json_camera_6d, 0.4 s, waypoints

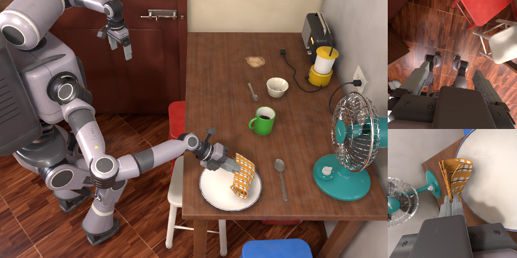R 148 141 1294, 81 47 36, -58 49 65, 5. L -318 -340 1595, 0 67 74, 70 53 -47, 94. Camera 1166, 0 -67 -75
{"right": {"position": [0.148, 0.141, 1.294], "rotation": [-0.126, 0.737, -0.664, -0.578, 0.489, 0.653], "gripper": 0.005}, "left": {"position": [-0.318, -0.340, 1.595], "rotation": [0.711, -0.523, 0.469, 0.703, 0.530, -0.475], "gripper": 0.094}}

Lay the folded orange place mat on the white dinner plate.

{"right": {"position": [0.142, 0.155, 1.309], "rotation": [-0.126, 0.737, -0.664, -0.578, 0.489, 0.653], "gripper": 0.004}, "left": {"position": [-0.318, -0.340, 1.595], "rotation": [0.711, -0.523, 0.470, 0.703, 0.529, -0.475], "gripper": 0.094}}
